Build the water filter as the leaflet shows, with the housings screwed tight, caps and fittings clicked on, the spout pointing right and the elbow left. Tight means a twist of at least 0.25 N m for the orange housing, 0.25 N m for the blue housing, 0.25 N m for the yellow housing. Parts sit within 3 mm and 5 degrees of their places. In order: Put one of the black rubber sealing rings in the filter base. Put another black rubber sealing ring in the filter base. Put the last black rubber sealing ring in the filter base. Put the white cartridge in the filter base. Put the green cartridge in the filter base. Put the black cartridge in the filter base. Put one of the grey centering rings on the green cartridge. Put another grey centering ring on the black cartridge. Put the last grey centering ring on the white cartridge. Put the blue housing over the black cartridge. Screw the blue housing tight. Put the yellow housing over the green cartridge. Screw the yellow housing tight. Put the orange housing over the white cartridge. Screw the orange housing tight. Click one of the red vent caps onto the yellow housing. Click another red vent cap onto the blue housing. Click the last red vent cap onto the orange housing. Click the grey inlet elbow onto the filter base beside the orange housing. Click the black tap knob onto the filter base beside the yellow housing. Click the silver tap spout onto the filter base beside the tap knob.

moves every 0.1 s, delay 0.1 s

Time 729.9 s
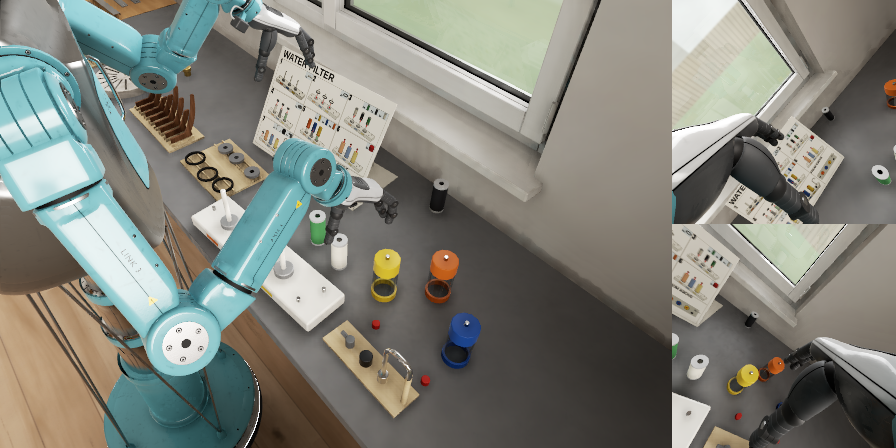C547 R510658403500600500587500550096t515488623i521606624m504606625e449640337 L474627483500600500414500450096t515512623i521394624m504394625e404629490

hold
B495498505
B484493517
B470487531
B459482541
B456480544
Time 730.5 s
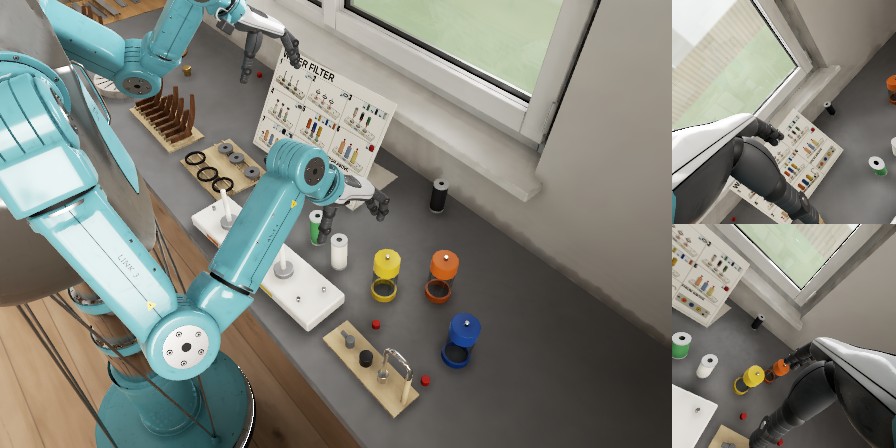C547 R505659404500600499583500556096t515488623i521606624m504606625e448640335 L463627482500600500417500444096t515512623i521394624m504394625e396629486

B460482540
B471487529
B487494514
hold
hold
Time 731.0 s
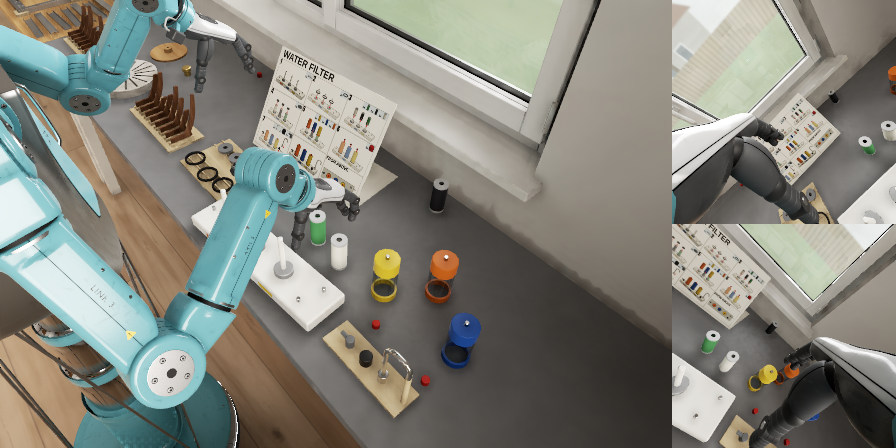C547 R495658402500600500576500564096t515488623i521606624m504606625e446640327 L444627474500600500424500435096t515512623i521394624m504394625e375629470

hold
hold
hold
hold
hold
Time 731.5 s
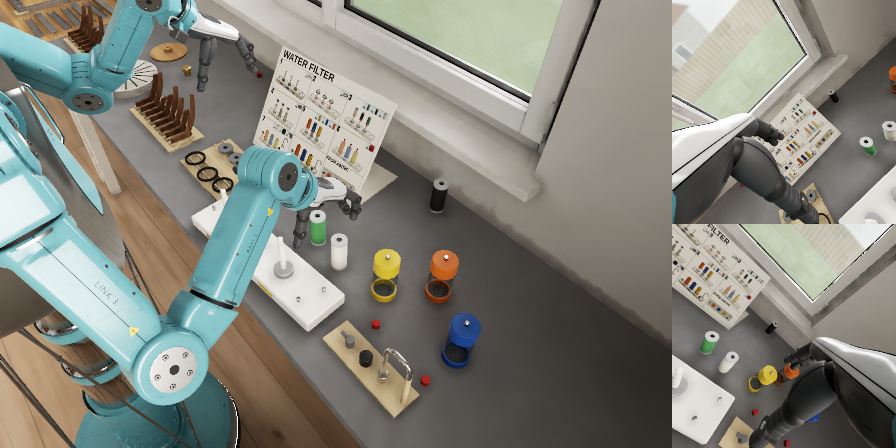C547 R495658402500600500577500564096t515488623i521606624m504606625e446640328 L445627475500600500424500436096t515512623i521394624m504394625e376629471

R500501500 L500501500
R500505499e501505500 L500505499e501507497
R500513500e501512499 L500513500e502515494
R500520500e501518499 L500520501e502523494
R500525501e500521498 L501525500e502528488
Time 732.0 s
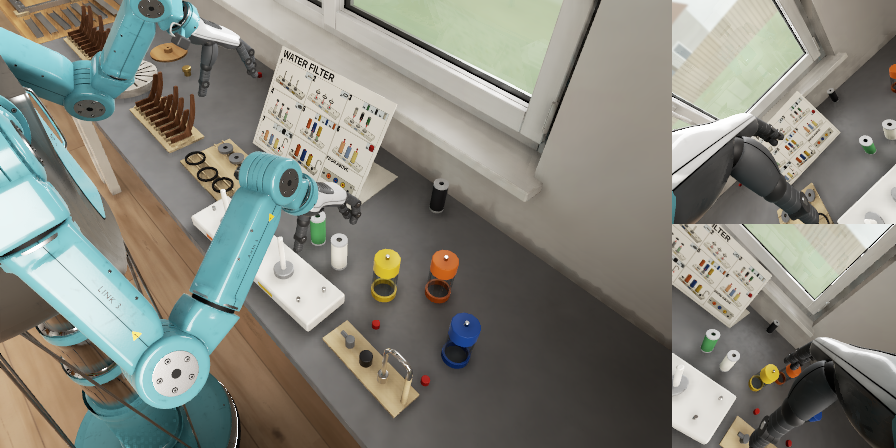C547 R495662402500600500577500564096t515488623i521606624m504606625e446642328 L445631476500600500424500435096t515512623i521394624m504394625e376632470

R500527500e500522498 L500527500e504532477
R500525500e500522499 L500525500e505531475
R500522500e501521500 L500522499e506527481
R500521500e501521500 L500521500e505524487
R500520500e502521500 L500521501e505523490
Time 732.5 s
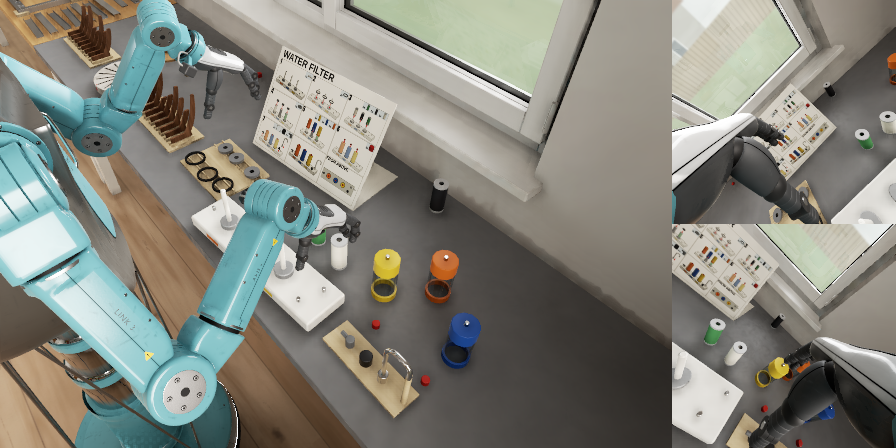C547 R495675402500600500577500564096t515488623i521606624m504606625e446653327 L446644476500600500424500436096t515512623i521394624m504394625e378648460

R500521500e502521500 L500522500e505524490
R500521500e502521500 L500521500e505524490
R500521500e502521500 L500521500e505523490
R500520500e502521500 L500520500e505522492
R500518500e503520500 L500518499e506521493
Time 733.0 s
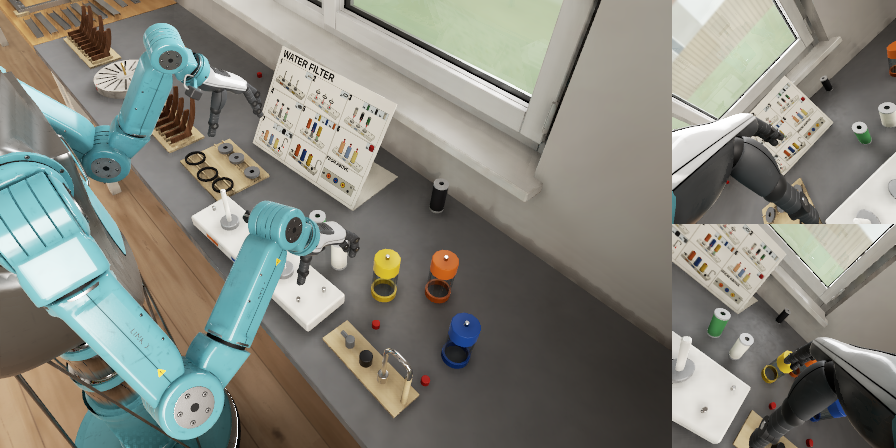C547 R495686402500600500577500564096t515488623i521606624m504606625e447665326 L445654476500600500424500436096t515512623i521394624m504394625e380661455

R500513500e505518500 L500512500e508518495
L500505500
hold
hold
hold
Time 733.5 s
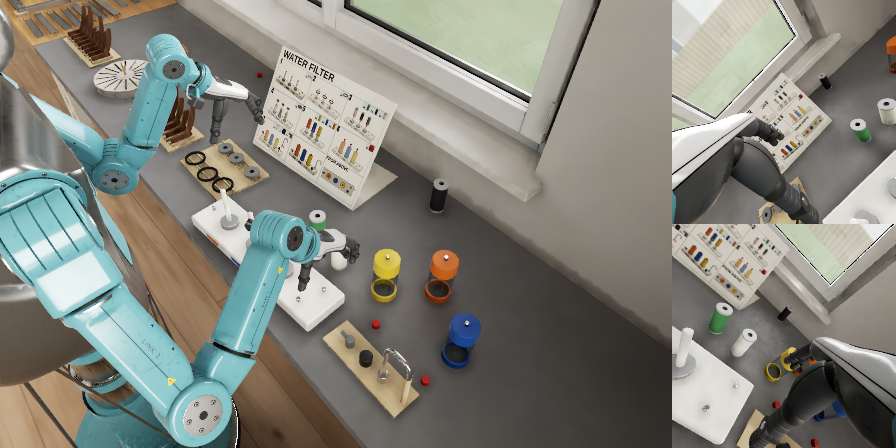C547 R495691403500600500577500564096t515488623i521606624m504606625e449672326 L446659476500600500424500436096t515512623i521394624m504394625e383667453

hold
hold
hold
Li498500500m500512501
Li496500500m500543488
Li495500500m501558464
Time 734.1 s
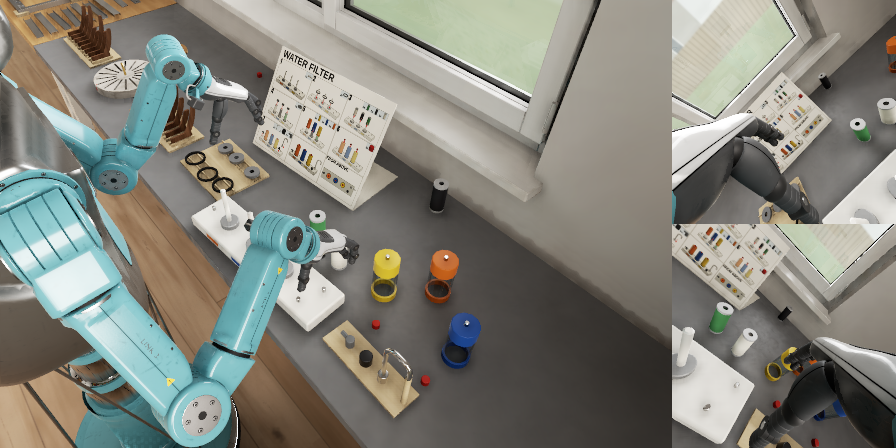C547 R495691402500600500577500564096t515488623i521606624m504606625e448671326 L445659476500600500424500436096t515512623i521394624m504394625e383667453

Lm502543455
Li498500500m502520466
Lm501505485
Lm500502493
Lm500500495
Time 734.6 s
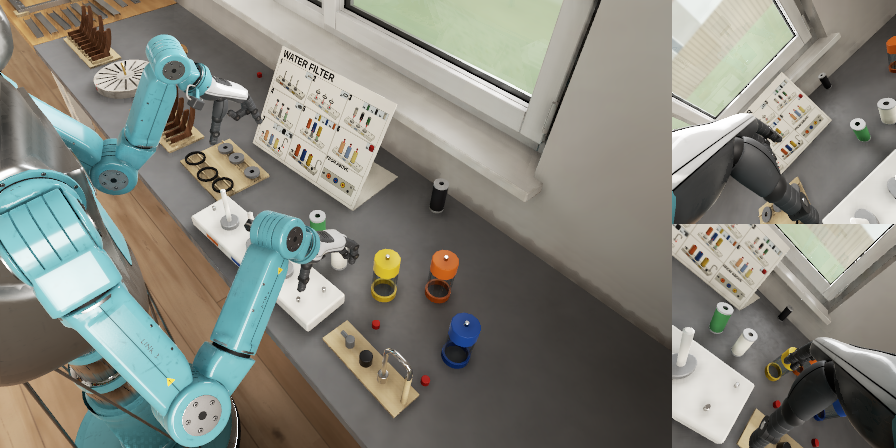C547 R495691402500600500577500564096t515488623i521606624m504606625e448672326 L445659476500600500424500436071t515512623i516395624m506456579e383667453

R500500496 L497504503499499499500t500495501i500505501
R499501489 L492510509497498497500t500490501i500510501e486509507
R497501480 L485518517494496494500t500492501e473515516
R496502473 L480524523492494491500t500494500i500506500e460519522
R497502468 L477528526491494490500t500498500e450519525
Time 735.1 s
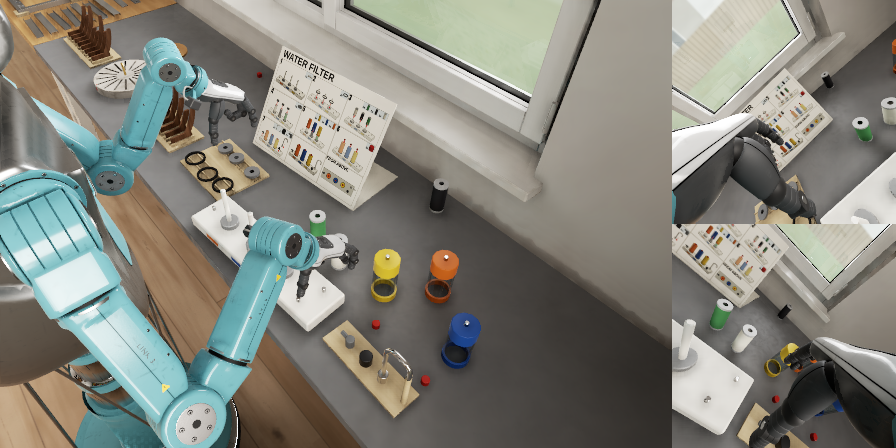C547 R495691398500600500577500564096t515488623i521606624m504606625e447671322 L442663479504600496426501433059t515504624i516404625m506456574e377671456

R497503467 L477529527491494490500t500492501i500509501m500500499e445516525
R497503467 L477529527491493490500t500498500i500502500m500501500e441511524
R497503467 L477529527490493490500t500499500e442508515
R496502467 L477530527490493490500
R496503467 L478532526491494490500
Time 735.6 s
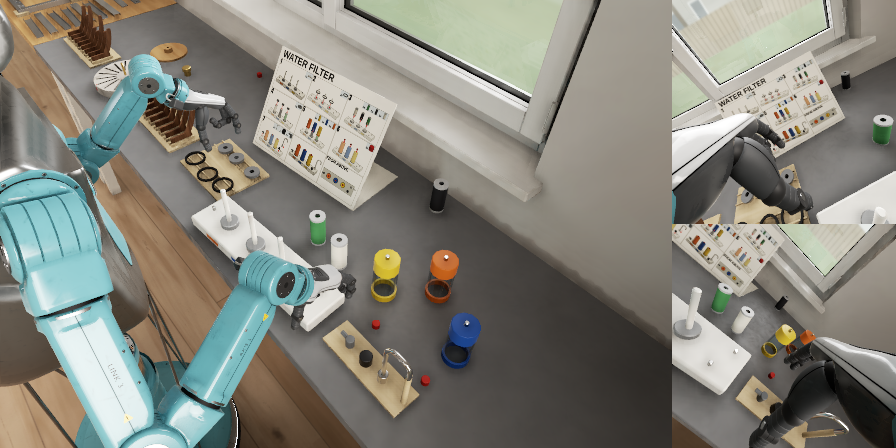C547 R493692381500600500577500564096t515488623i521606624m504606625e438665306 L431678493524595481434501425051t515499625i516409625m506457574e349678467

R497503467 L480534523493494491500m500499500
R497502467 L482537521494495493500
R496502467 L486540517495496495500
R496503467 L490542511497498497500
R497503469 L494541506
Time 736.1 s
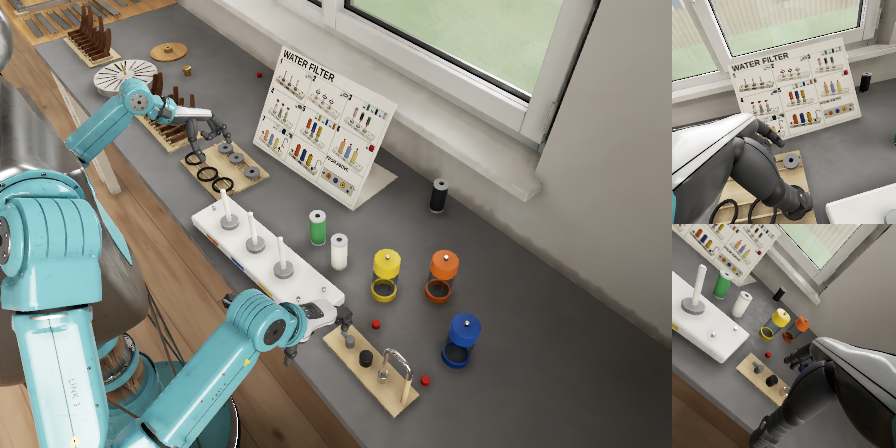C547 R491694363500600500576500564096t515488623i521606624m504606625e426658294 L422696504539587472442500419052t516499625i516408625m506456574e331681461

R497502472 L497538504
R497501477 L499532502
R498501483 L499524502
R500501490 L499515501
R500501495
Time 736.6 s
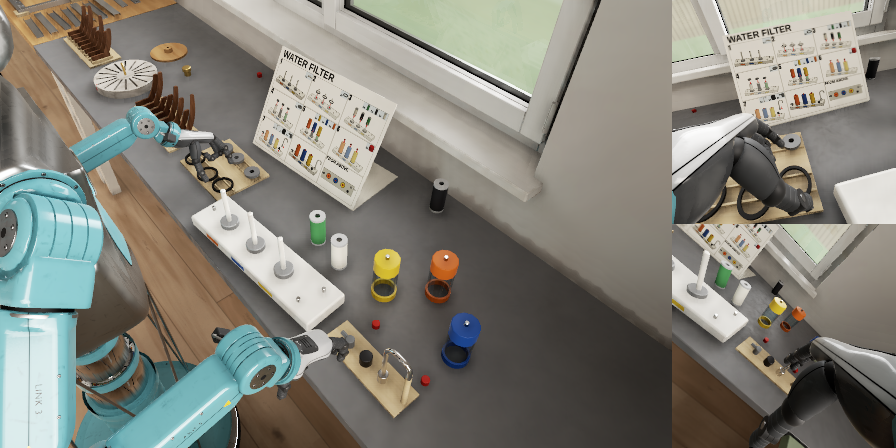C547 R490694350500600500577500564096t515488623i521606624m504606625e416653289 L420715506540587471442500418052t516499625i516408625m506456574e328681458

hold
hold
hold
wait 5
L500501501
L500503501
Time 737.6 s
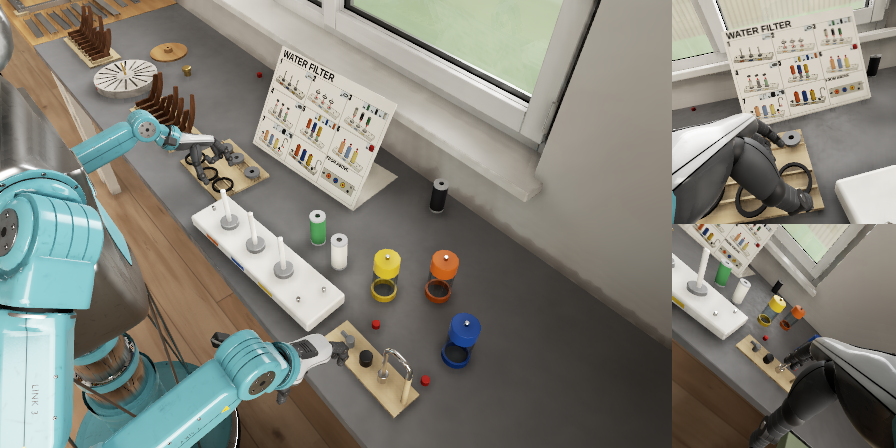C547 R490695349500600500577500564096t515488623i521606624m504606625e415653289 L420716506540587471442500418052t516499625i516408625m506456574e328681457

L501505500500499499500
L501506500
L500506500
L500506500
L500506500
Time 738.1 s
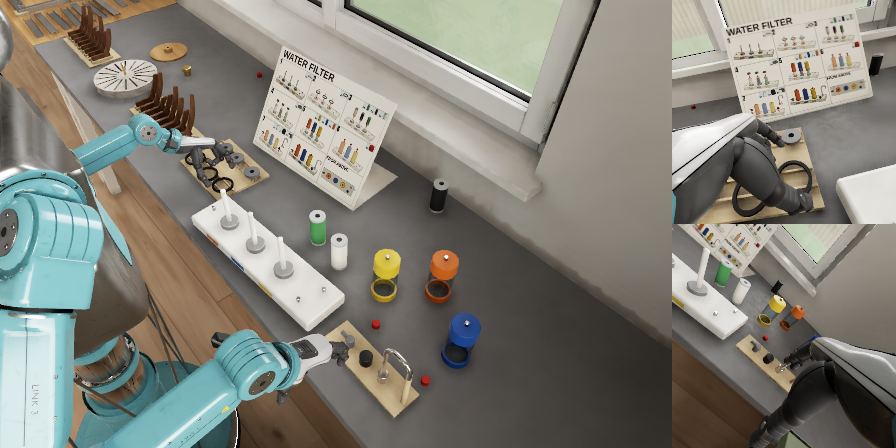C547 R490695349500600500577500564096t515488623i521606624m504606625e415653288 L420719507541586472443500418052t516499625i516408625m506456574e328681457

L500506500
L501506500
L501506500
L500506500
L500506500
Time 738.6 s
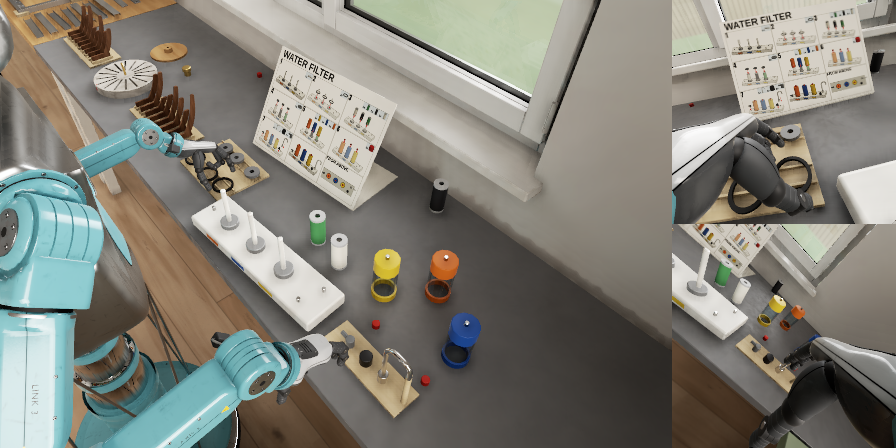C547 R490695349500600500577500564096t515488623i521606624m504606625e415653288 L420722507541586471443500418052t516499625i516408625m506456574e329681456

L500506500
L501506500
L501506500
L501505500
L500505500
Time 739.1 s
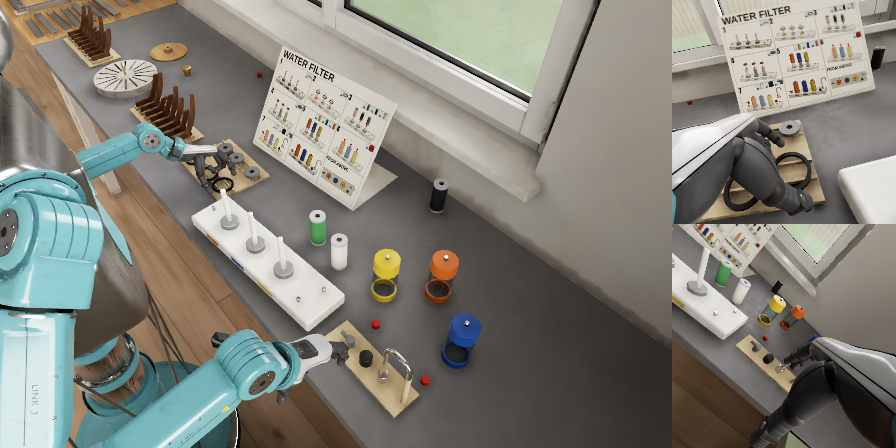C547 R490695349500600500577500564096t515488623i521606624m504606625e415653288 L420725507541586471443500418052t516499625i516408625m506456574e329681456

L500505500
hold
hold
hold
Lt500497500i500506500
Lt500491500i500511500
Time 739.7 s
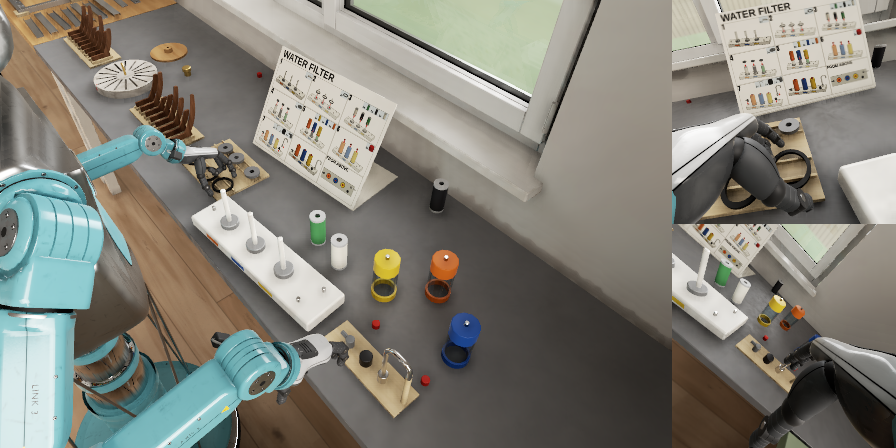C547 R490695349500600500577500564096t515488623i521606624m504606625e415653288 L421727507541586471443500418052t516499625i516408625m506456574e329681456

Lt499489500i499514500
Lt499489500i499513500
Lt500490500i500512500
Lt501499500i501502500
Lt501495500i501506500m500500498
Lt500490499i501509499m500500497
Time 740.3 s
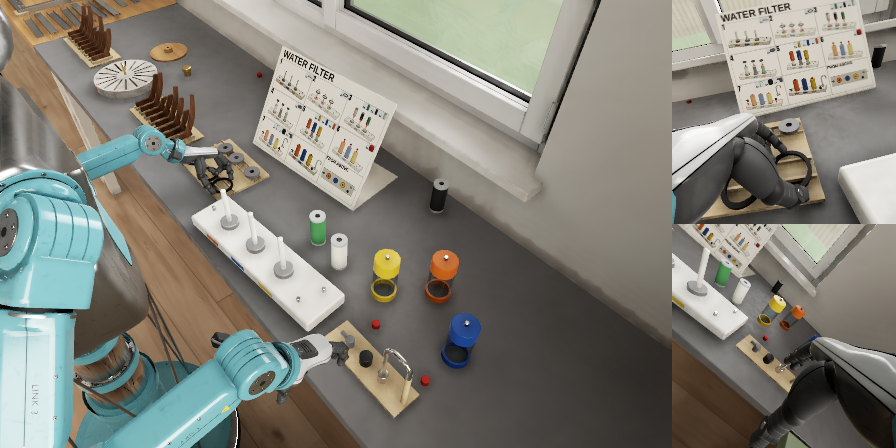C547 R490695349500600500577500564096t515488623i521606624m504606625e415653288 L421727507541586471443500418037t515491625i515421626m506456574e329681456

Lm500500497
Lt500488499i501511498m500500497
Lm500500497
Lm500500497
Li501511499m500500497
hold
Lm500500497
hold
Lm500500497
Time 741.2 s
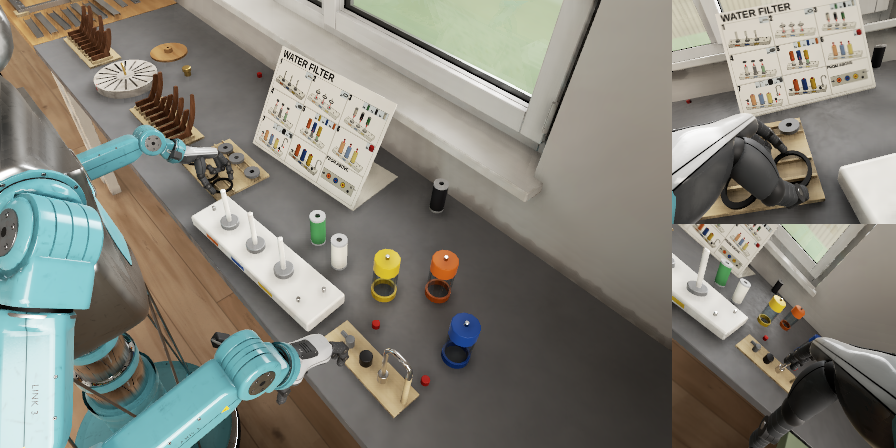C547 R490695349500600500577500564096t515488623i521606624m504606625e415653288 L421727507541586471443500418036t515490624i515421625m506456567e329681456

hold
hold
L501493500m500499499
L501482500
L502470498t500490499i500511499
L504460497t501489499
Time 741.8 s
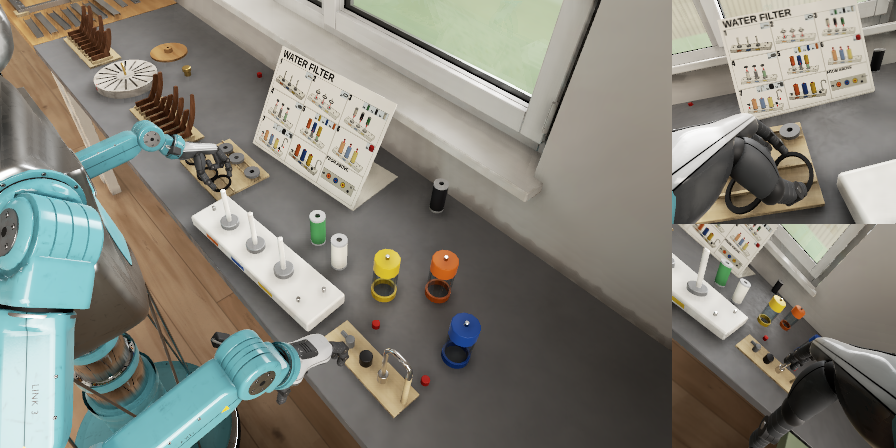C547 R490695349500600500577500564096t515488623i521606624m504606625e415653289 L421722507541586471443500418030t515486624i516426625m506455563e329681456

L507455496
L508453495t501488499i501510498
L508454493
L508455490500500501500
L511458486500499501500e513498513
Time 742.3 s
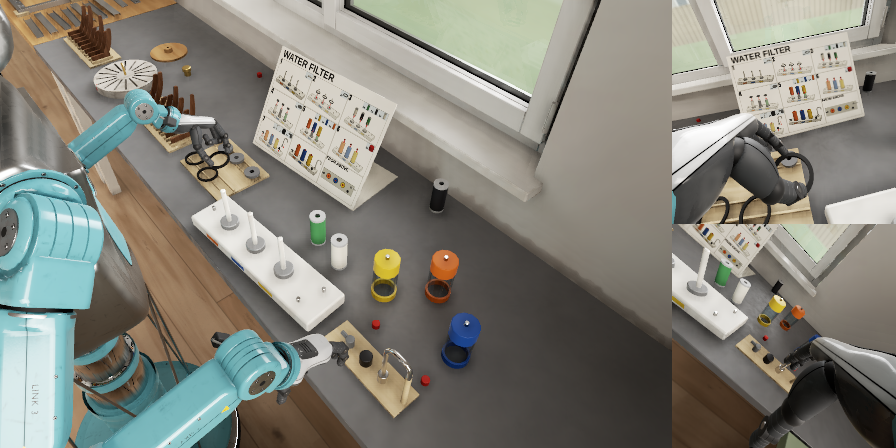C547 R490695349500600500577500564096t515488623i521606624m504606625e415653288 L424698504541587472443500418030t515487625i515427625m506455563e332681459

L515462480500498500500e514497513
L518470473499498500500e517499506
L521478466499497500500e518499503
L524487462500496500500e515498503
L524494460500496500500e513497506
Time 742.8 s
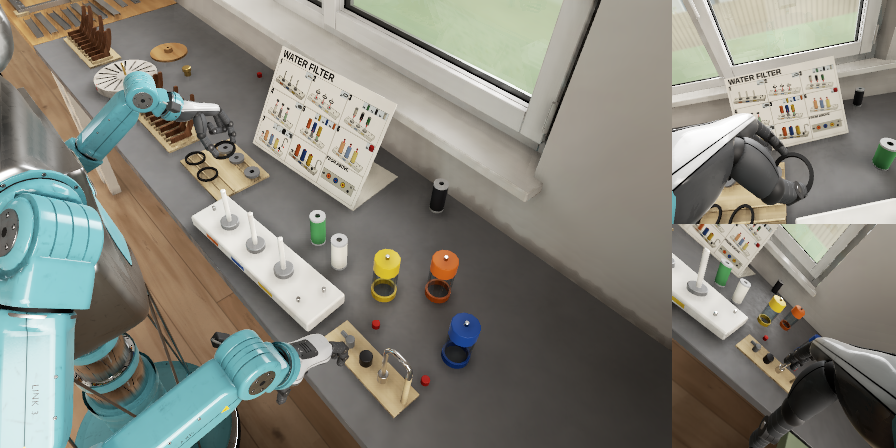C547 R490695349500600500577500564096t515488623i521606624m504606625e415653288 L433682490542587474447500415030t515487625i515427625m506455563e340680463

L524499459500496500500e514496509
L524501459500496500500e517495511
L524502459499496500500e521494510
L523502459499496499500e526493508
L523502459500496499500e529494498
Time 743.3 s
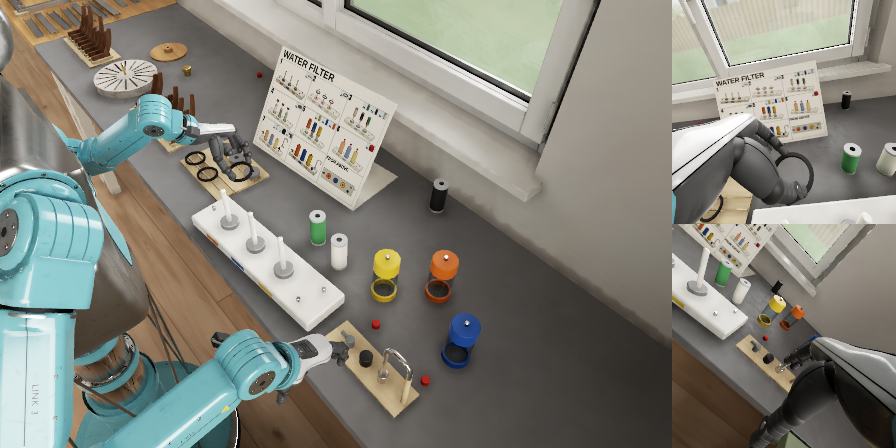C547 R490695349500600500577500564096t515488623i521606624m504606625e415653288 L446681469544587477454500411030t515487625i515427625m506455563e350678467

L523502460500496500500
L523501459499496500500
L523500458499496500500e531497473
L523500458500496500500e534490485
L524501459500496500500e537483494
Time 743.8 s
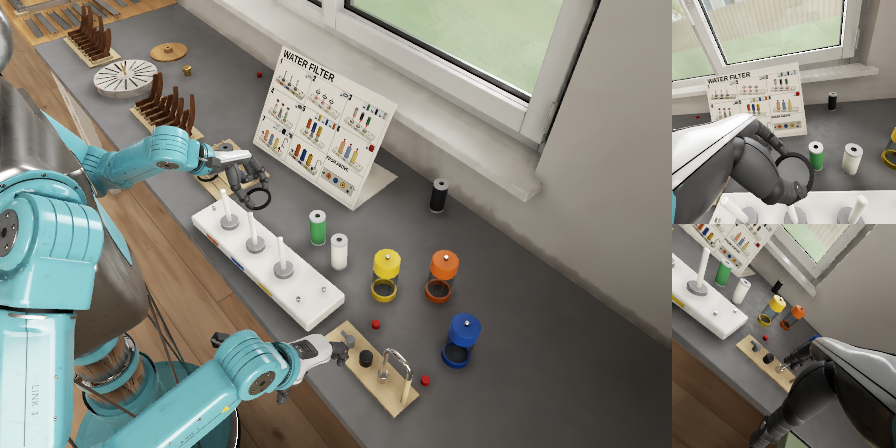C547 R490695349500600500577500564096t515488623i521606624m504606625e415653288 L459682447546587480462500408030t515487625i515427625m506455563e365676459

L522504463500496500500e535481497
L519507468e529482497
L515509475e522486498
L511508482e516488499
L506505489499500500500
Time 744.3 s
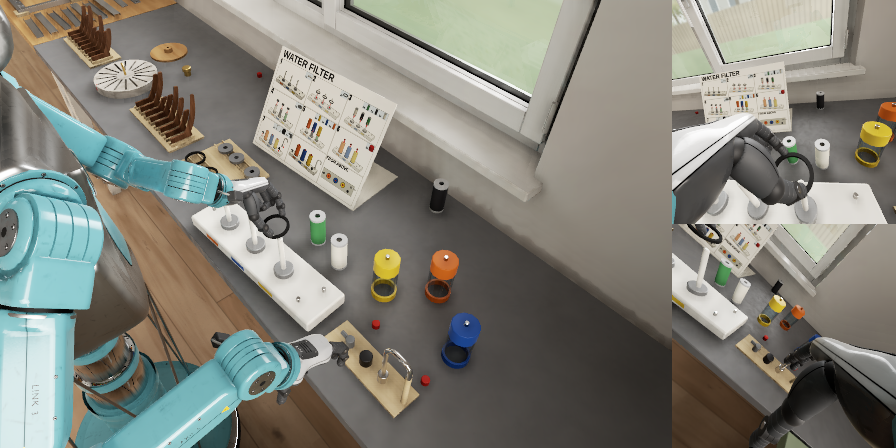C547 R490695349500600500577500564096t515488623i521606624m504606625e415653288 L469685430547587483466500406030t515487625i515427625m506455563e381668456

L502502496e505497501
hold
hold
hold
L500506499
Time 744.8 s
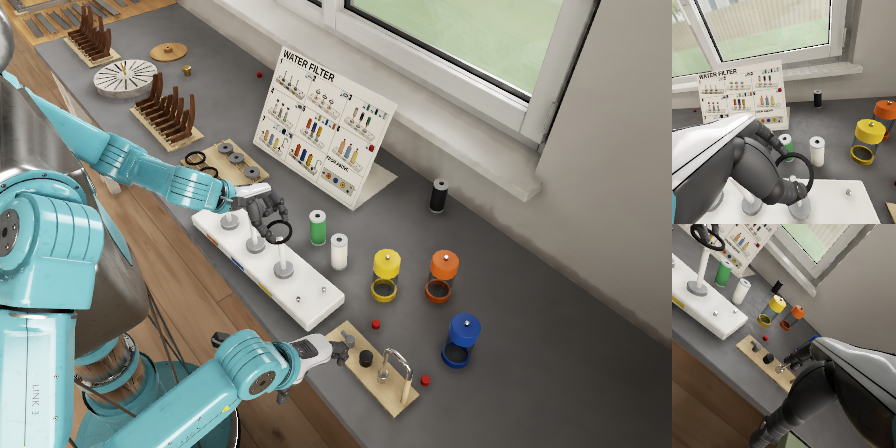C547 R490695349500600500577500564096t515488623i521606624m504606625e415653288 L470686428547587483466500406030t515487625i515427625m506455563e384666457

L499513498e499499503
L499519498501500500500e500497507
L499521499e501496508
L499524500e501497508
L499524500e502497508
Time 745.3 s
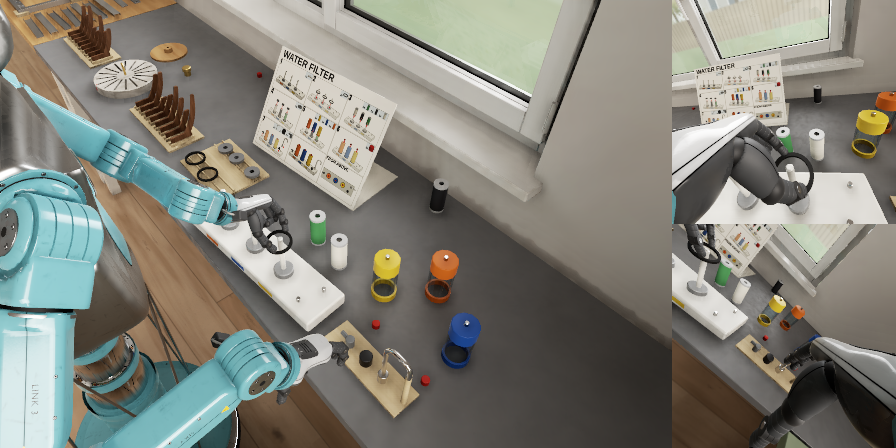C547 R490695349500600500577500564096t515488623i521606624m504606625e415653288 L470694428547587484466501406030t515487625i515427625m506455563e384665459

L500525500e502497506
L501524500
L500524500
L499524500e497504497
L499522501
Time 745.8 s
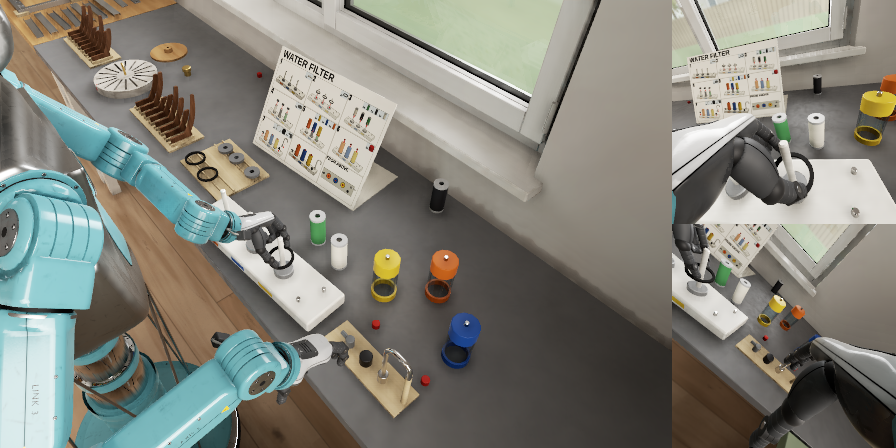C547 R490695349500600500577500564096t515488623i521606624m504606625e415653288 L470708428547587483466500406030t515487625i515427625m506455563e384665460

L500518501
L500514500
L500510499
L500505499
hold
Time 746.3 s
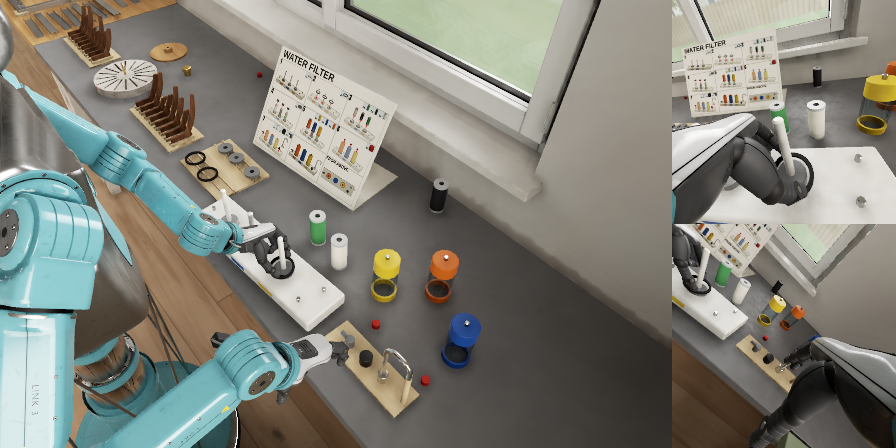C547 R490695349500600500577500564096t515488623i521606624m504606625e415653288 L470716428547587483466500406030t515487625i515427625m506455563e383667458

L500500500
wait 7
L500500501499500501500
L501500502497500502500
L501501503496500502500
L501501503495500503500
L502501503494500504500e503495506
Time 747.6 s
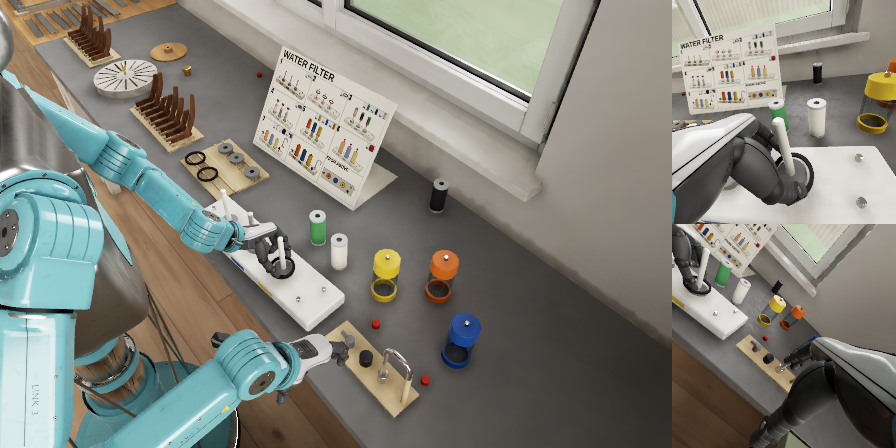C547 R490695349500600500577500564096t515488623i521606624m504606625e415653288 L470716428545587481466497406030t515487625i515427625m506455563e382667459

L502501504495500504500
L501502504495500503500e505494508
L501501503496500503500
L501501502497500502500
L501500501498500502500
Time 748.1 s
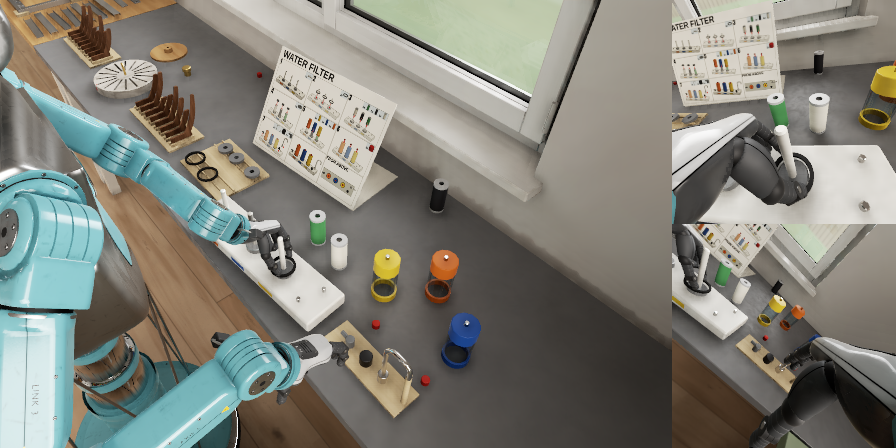C547 R490695349500600500577500564096t515488623i521606624m504606625e415653288 L470717430540588472467486407030t515487625i515427625m506455563e384664462

L500500501499500501500
L500500500
hold
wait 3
L500501500
L500503500
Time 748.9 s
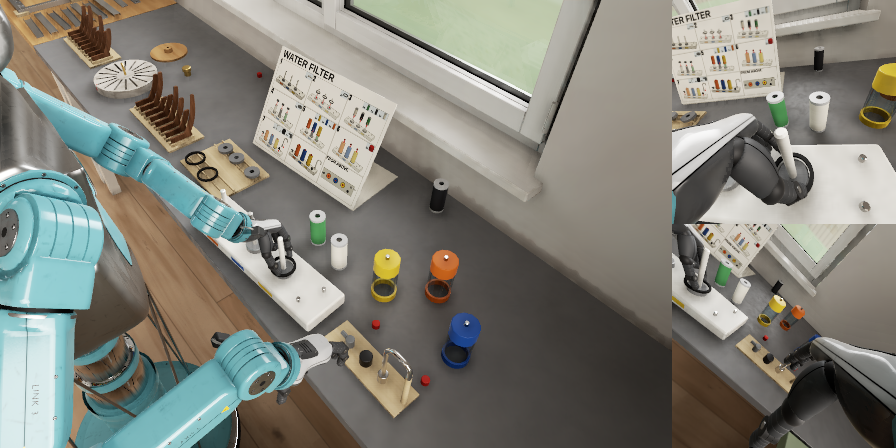C547 R490695349500600500577500564096t515488623i521606624m504606625e415653288 L470717430538588471467483407030t515487625i515427625m506455563e384664462

L500504500
L500504500e501498501
L500504500
L500503500
L500503500
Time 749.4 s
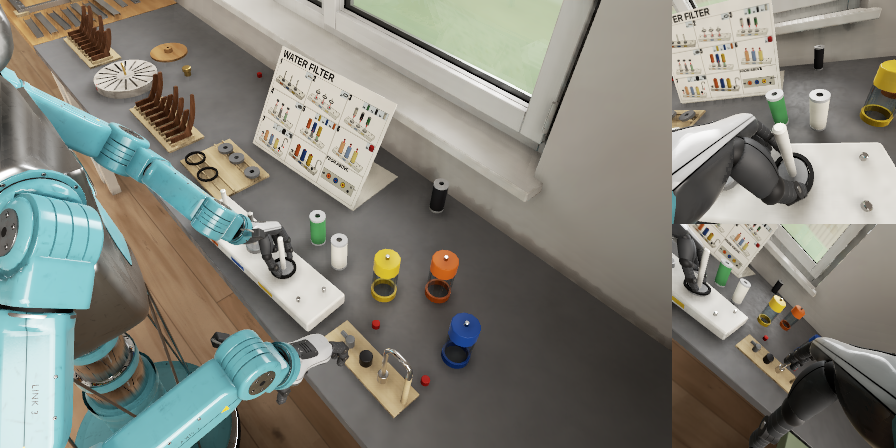C547 R490695349500600500577500564096t515488623i521606624m504606625e415653288 L470719430538588471467484407030t515487625i515427625m506455563e384664462

L500503500
hold
L500502501
hold
L500500500
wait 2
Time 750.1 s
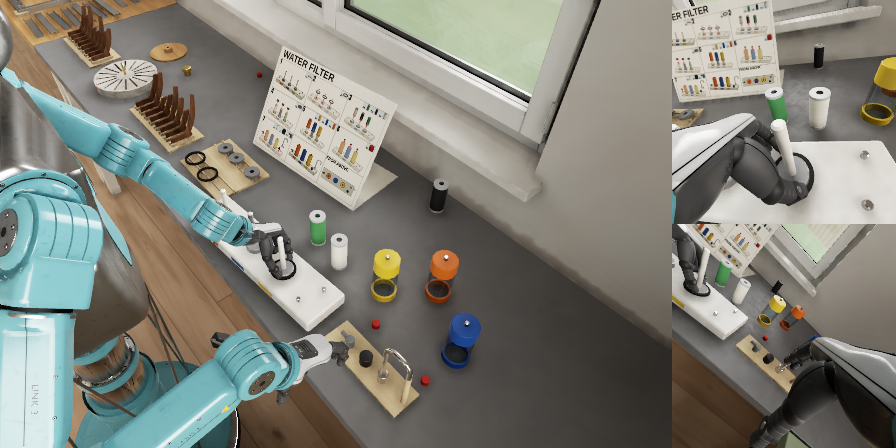C547 R490695349500600500577500564096t515488623i521606624m504606625e415653288 L470719430538588471467483407031t515487625i515427625m506455563e384664462

hold
hold
hold
L500500501
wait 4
Lt500489499i501508499
Lt500495500i501503500
L500499500t500501500i500499500
hold
L500498500t500502500i500498500
Lt500503500i500498500
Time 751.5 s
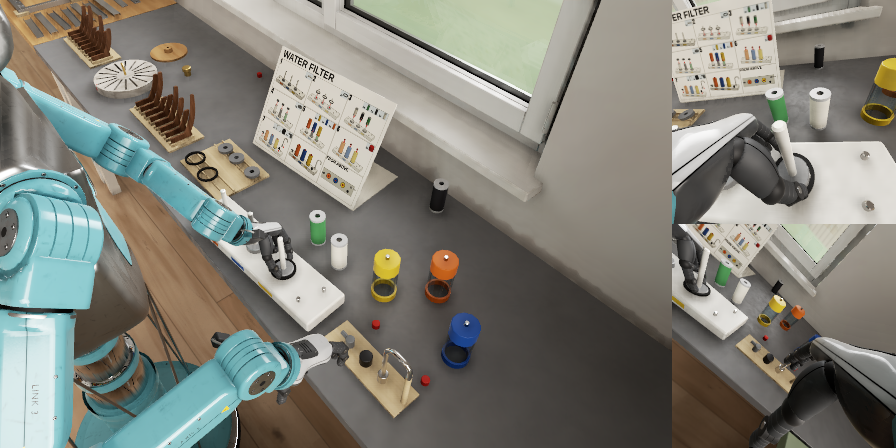C547 R490695349500600500577500564096t515488623i521606624m504606625e415653288 L470719430538588471467483407032t515488625i515426625m506455563e384664462

Lt500504500i500496500
Lt500508500i500488500m500501505
Lt500509499i500486500m500500506
Lt500505500i500489500m500500506
Lt500502500m500500506
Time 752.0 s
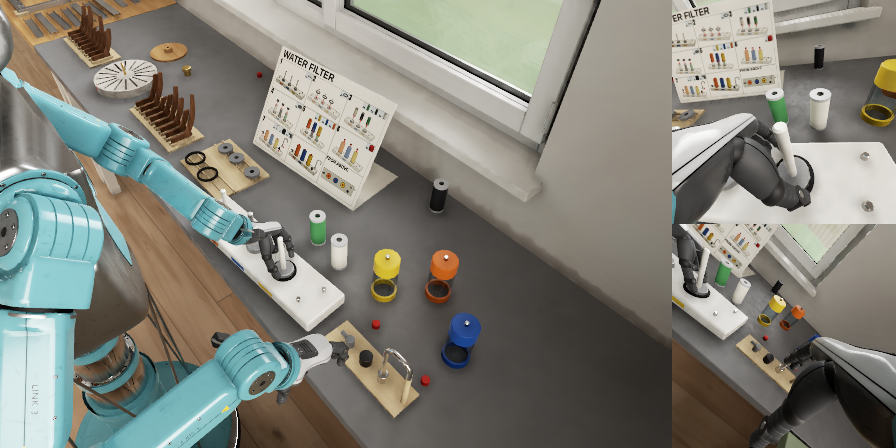C547 R490695349500600500577500564096t515488623i521606624m504606625e415653288 L470719430538588471467483407042t515494625i515418625m506456566e384664462

Li500498500m500501505
hold
hold
Lm500500501
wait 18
L501488500i500499500e506492508
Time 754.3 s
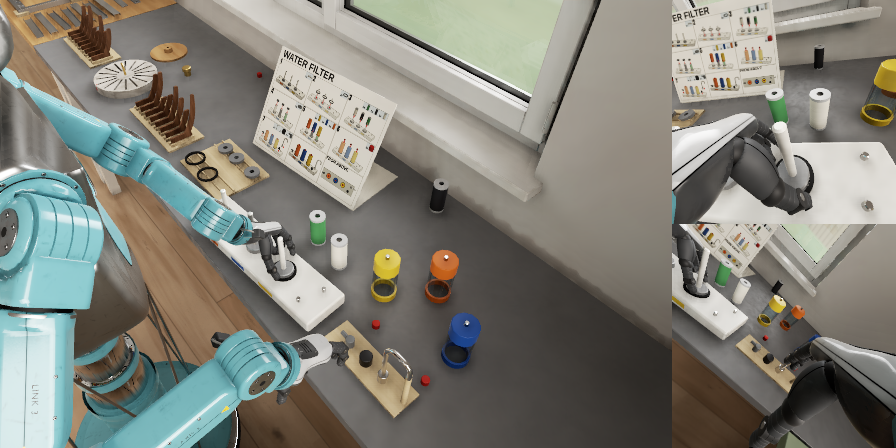C547 R490695349500600500577500564096t515488623i521606624m504606625e415653288 L470719430538588471467483407050t515498625i515410625m506456574e384664462

L501475500e509487514
L500463501i500499500
L499456500e510482515
L500451500e515474517
L500451500e518467518
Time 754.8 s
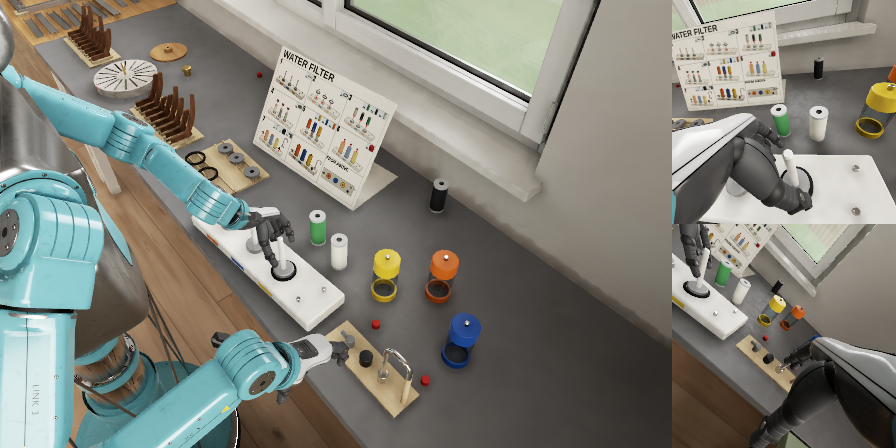C547 R490695349500600500577500564096t515488623i521606624m504606625e415653288 L470705430539587471467483407050t515498625i515409625m506456574e388658468

L496454505
L491459513500501500500e502480522
L482473525501503499500
L475487535502504499500
L472497539502504499500e467497539
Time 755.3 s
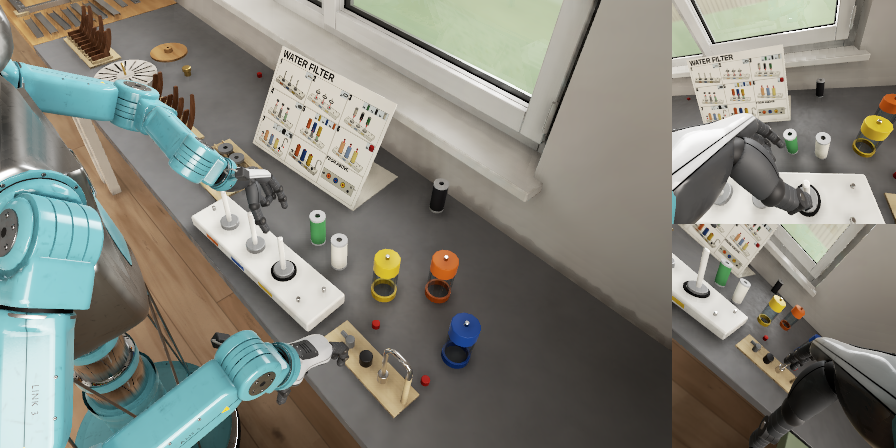C547 R490695349500600500577500564096t515488623i521606624m504606625e415653289 L468683434539587471466484407050t515498625i515409625m506456574e390646480

L471500539502504498500
L471501539502504498500
L471501540502504499500
L471500540502504499500
L471501540502504498500
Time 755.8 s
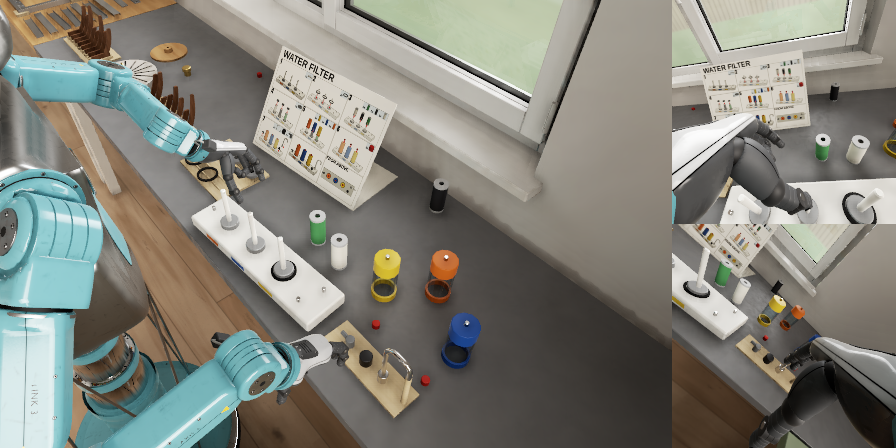C547 R490695349500600500577500564096t515488623i521606624m504606625e415653289 L451682456540587471458489410050t515498625i515409625m506456574e370645499

L471501540501504498500
L471501540501504499500
L472501540502504499500e450482517
L472502539502504498500
L472502539502504498500
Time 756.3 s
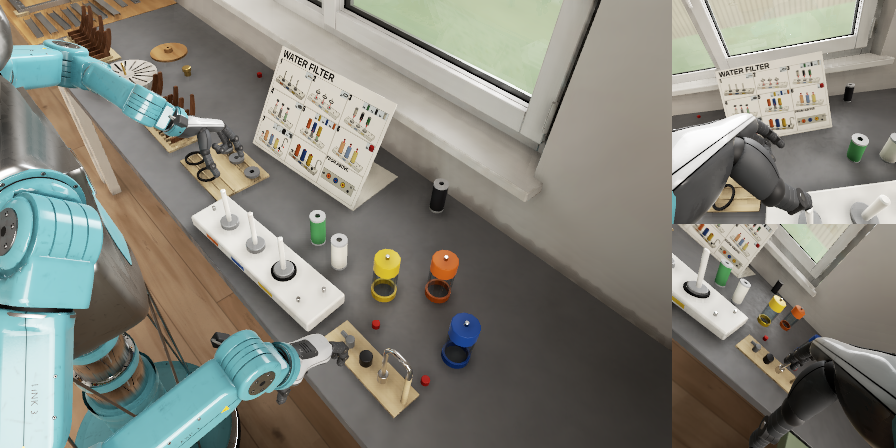C547 R490695349500600500577500564096t515488623i521606624m504606625e415653289 L437682475540587471452493413050t515498625i515409625m506456574e343639510

L471502539502504498500
L471507539502504498500e456478501
L473513539502503499500
L476521536501502499500
L478529531501502499500
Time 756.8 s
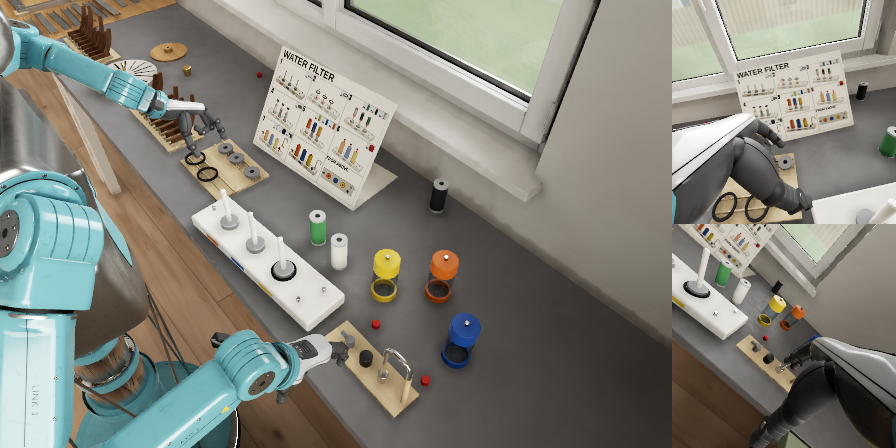C547 R490695349500600500577500564096t515488623i521606624m504606625e415653288 L421685498541587472445499417050t515498625i515409625m506456574e319628512

L482536526
L486541522
L489544518500500500500
L491545516
L492541514
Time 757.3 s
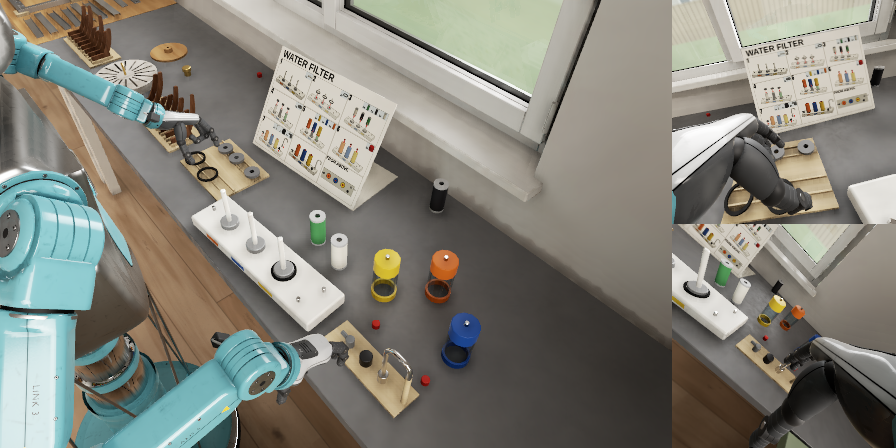C547 R490695349500600500577500564096t515488623i521606624m504606625e415653288 L412705511541587471443500418050t515498625i515409625m506456574e313631509

L493536512
L494527509
L496518507
L498509503
hold
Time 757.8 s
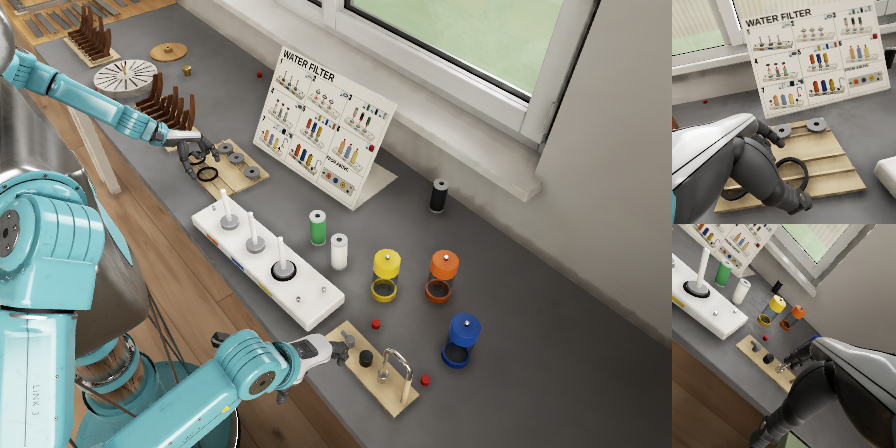C547 R490695349500600500577500564096t515488623i521606624m504606625e415653288 L408722517541587471443499418050t515498625i515409625m506456574e315639507

L500500500500500500500
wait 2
L500501500
L500503500
L500504500
L500505500
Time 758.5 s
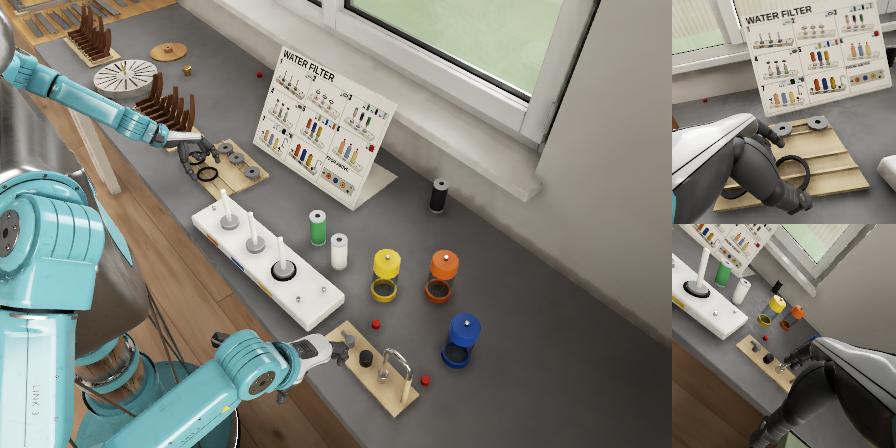C547 R490695349500600500577500564096t515488623i521606624m504606625e415653288 L408723517541587471443500418050t515498625i515409625m506456574e315640506

L500506500
L500506500
L500505500e504501499
L500505500
L500505500
